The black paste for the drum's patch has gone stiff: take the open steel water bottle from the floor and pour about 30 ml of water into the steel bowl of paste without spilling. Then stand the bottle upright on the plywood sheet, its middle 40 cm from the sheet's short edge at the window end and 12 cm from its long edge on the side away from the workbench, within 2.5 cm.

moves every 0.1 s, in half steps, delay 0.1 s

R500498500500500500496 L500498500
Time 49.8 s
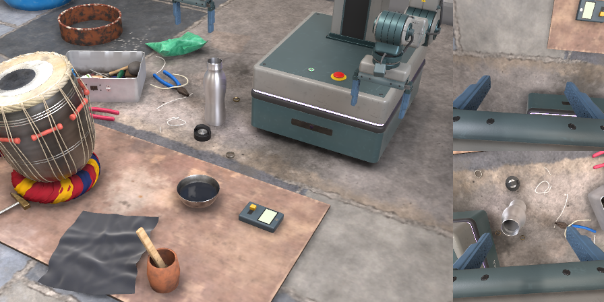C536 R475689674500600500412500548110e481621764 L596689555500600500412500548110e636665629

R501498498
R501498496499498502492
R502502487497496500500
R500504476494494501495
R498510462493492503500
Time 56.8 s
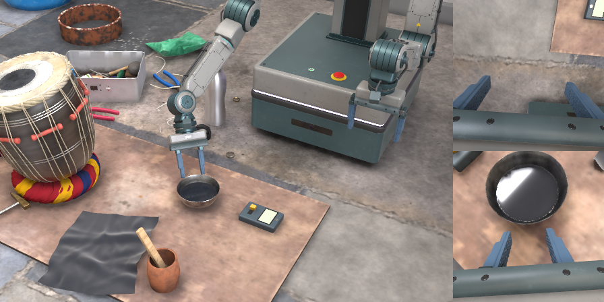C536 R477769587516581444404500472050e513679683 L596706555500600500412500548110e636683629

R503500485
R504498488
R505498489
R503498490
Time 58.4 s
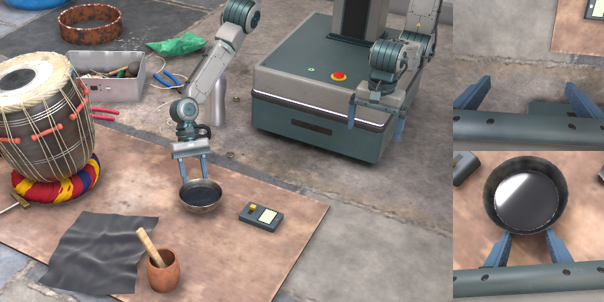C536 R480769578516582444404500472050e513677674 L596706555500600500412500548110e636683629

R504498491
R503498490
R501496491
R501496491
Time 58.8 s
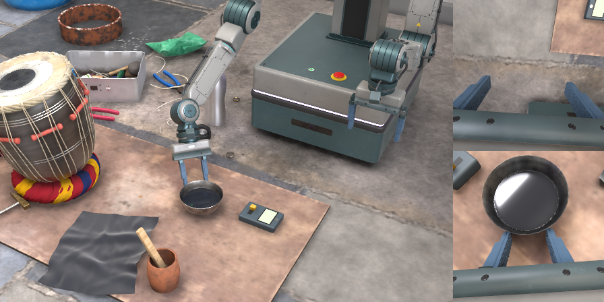C536 R480770577516582444404500472050e513676672 L596706555500600500412500548110e636683629

R502496494
R502498497
hold
hold
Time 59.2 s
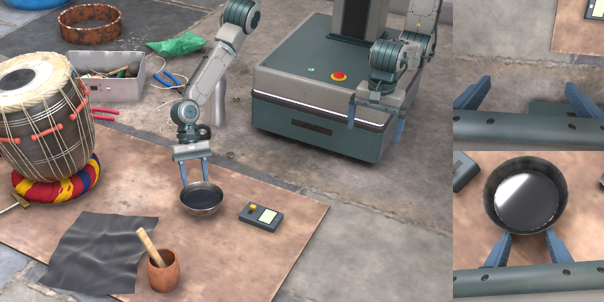C536 R480769575516581444404500472050e513676670 L596706555500600500412500548110e636683629

R502496501
R499494504
R499488509
R495482514
R492474521
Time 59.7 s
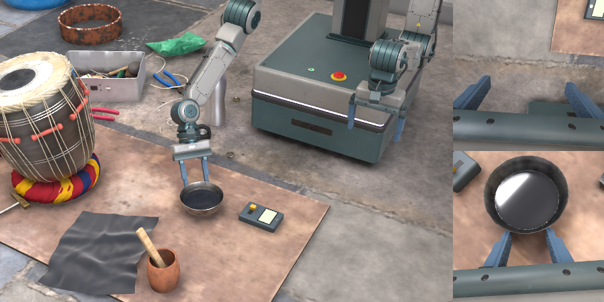C536 R480769576516582444404500472050e513676671 L596706555500600500412500548110e636683629

R490466527
R487458535498498499500
R485448541496498499504
R480442552
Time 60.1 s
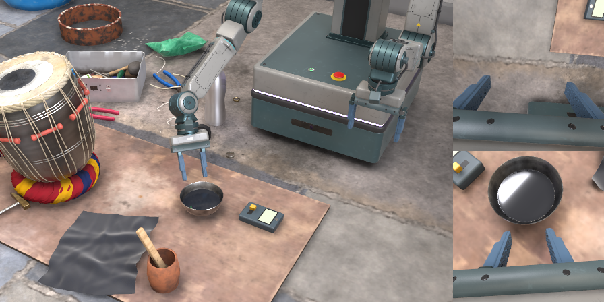C536 R479764581516581444404500472050e514679679 L596706555500600500412500548110e636683629

R478438558496498499510
R475436563497498498500
R473436569494496498515
R471436572492494497500
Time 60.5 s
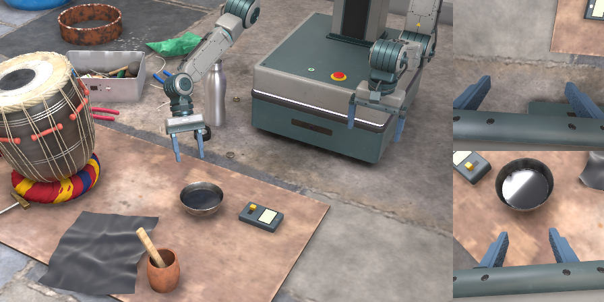C536 R475753590517580443404500471060e513681693 L596706555500600500412500548110e636683629

R470438577491490496505
R468442580489488495500
R467446584486488495506
R467450587486486495500
